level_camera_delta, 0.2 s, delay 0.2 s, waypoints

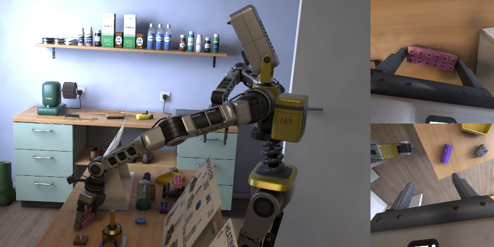R 169 525 1870, -1 100 0, -98 -1 18, 84. L -316 690 1346, -23 97 5, 26 1 97, 110. Base. Camera 706, 1 23 97, 100 -6 0

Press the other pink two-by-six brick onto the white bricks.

R500500500500501500500 L500500500501500500460
